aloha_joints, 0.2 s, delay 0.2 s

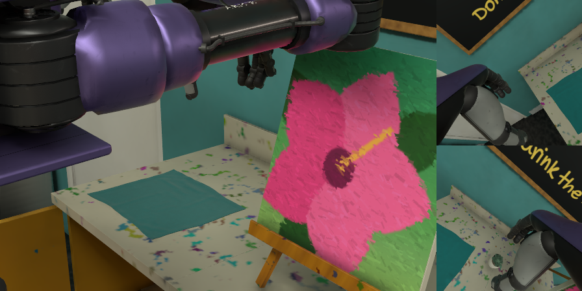R joints 92 6 -83 105 56 -102 93, 657 108 383, -1 -2 -100, 100 0 -1, 124, tips 26 7 218, 37 158 220, 7 158 219, -22 158 213, -49 171 185. L joints 12 66 19 123 66 -96 23, 594 647 405, -2 2 -100, -100 -1 2, 125, tips 27 -7 218, 37 -158 220, 7 -158 219, -22 -158 213, -49 -162 189. Torso joints 674. Camera -277 -1143 824, 56 75 -36, 80 -60 -2
[0.209, 1.146, 0.332, 2.154, 1.155, -1.680, 0.400, 0.74, 0.027, -0.007, 0.218, 0.037, -0.158, 0.220, 0.007, -0.158, 0.219, -0.022, -0.158, 0.213, -0.049, -0.162, 0.189, 1.614, 0.105, -1.449, 1.828, 0.984, -1.772, 1.621, 0.74, 0.026, 0.007, 0.218, 0.037, 0.158, 0.220, 0.007, 0.158, 0.219, -0.022, 0.158, 0.213, -0.049, 0.171, 0.185, 0.674]

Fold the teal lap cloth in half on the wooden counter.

[0.198, 1.085, 0.181, 2.218, 1.026, -1.587, 0.483, 0.54, 0.027, -0.024, 0.218, 0.037, -0.140, 0.220, 0.007, -0.138, 0.219, -0.022, -0.138, 0.213, -0.048, -0.144, 0.191, 1.575, 0.045, -1.549, 1.786, 0.921, -1.693, 1.693, 0.54, 0.026, 0.024, 0.218, 0.037, 0.140, 0.220, 0.007, 0.138, 0.219, -0.022, 0.138, 0.213, -0.049, 0.164, 0.189, 0.668]
